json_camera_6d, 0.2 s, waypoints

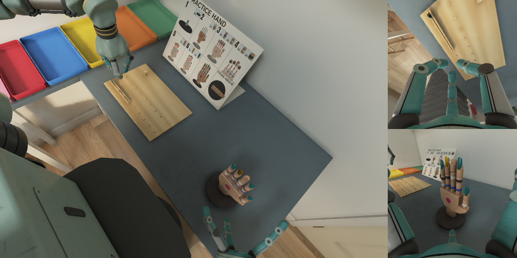R 117 222 496, 16 -87 48, 79 40 46, 142, tips 0 -109 127, 96 55 129, -96 55 129. L -263 -207 663, -11 46 88, 76 -53 37, 20, tips 0 18 146, 16 -9 147, -16 -9 146. Base. Camera 690, 11 -46 -88
{"right": {"position": [0.117, 0.222, 0.496], "rotation": [0.588, -0.304, -0.749, 0.793, 0.399, 0.461], "gripper": 0.142, "thumb": [0.000, -0.109, 0.127], "index": [0.096, 0.055, 0.129], "middle": [-0.096, 0.055, 0.129]}, "left": {"position": [-0.263, -0.207, 0.663], "rotation": [-0.637, -0.713, 0.293, 0.763, -0.527, 0.374], "gripper": 0.020, "thumb": [0.000, 0.018, 0.146], "index": [0.016, -0.009, 0.147], "middle": [-0.016, -0.009, 0.146]}, "base": [0.000, 0.000, 0.000]}

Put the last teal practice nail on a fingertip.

{"right": {"position": [0.117, 0.222, 0.497], "rotation": [0.588, -0.304, -0.749, 0.793, 0.399, 0.460], "gripper": 0.142, "thumb": [0.000, -0.109, 0.127], "index": [0.095, 0.055, 0.129], "middle": [-0.095, 0.055, 0.129]}, "left": {"position": [-0.306, -0.235, 0.689], "rotation": [-0.642, -0.711, 0.285, 0.758, -0.535, 0.373], "gripper": 0.020, "thumb": [0.000, 0.018, 0.146], "index": [0.016, -0.009, 0.147], "middle": [-0.016, -0.009, 0.146]}, "base": [0.000, 0.000, 0.000]}
